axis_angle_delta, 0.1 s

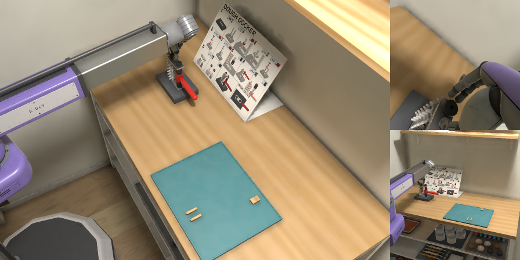R 824 -31 161, 1 0 -100, 31 95 0, 33, tips 15 23 122, 24 71 123, 6 72 123, -9 32 78, -18 32 70. Base. Camera 27 -942 1172, 45 44 -78, 70 -71 0

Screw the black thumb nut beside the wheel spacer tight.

position: 0.0 0.0 0.0; rotation: 0.37 0.83 -0.42 0.3; gripper: 2.8; thumb: 0.0 0.3 0.0; index: 0.0 -0.5 0.0; middle: 0.0 -0.4 0.0; ring: 0.0 0.0 -0.1; little: 0.1 0.0 0.0
base: 0.0 0.0 0.0
